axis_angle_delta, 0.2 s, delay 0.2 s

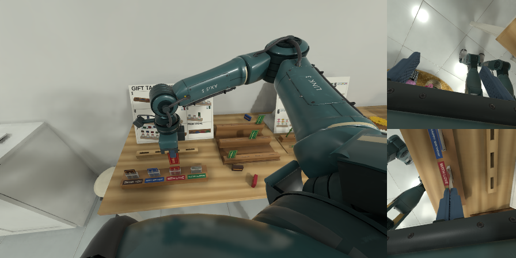R 380 -107 168, 1 -1 -100, 92 -38 1, 0. L 352 378 213, 0 0 -100, 0 -100 0, 110. Base. Head -28 42. Camera 103 -40 531, 65 -35 -67, -47 -88 0

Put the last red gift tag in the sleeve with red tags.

right position: 0.0 0.2 -0.3; rotation: 0.87 -0.07 0.48 0.1
left position: 0.0 0.0 0.0
base: 0.0 0.0 0.0
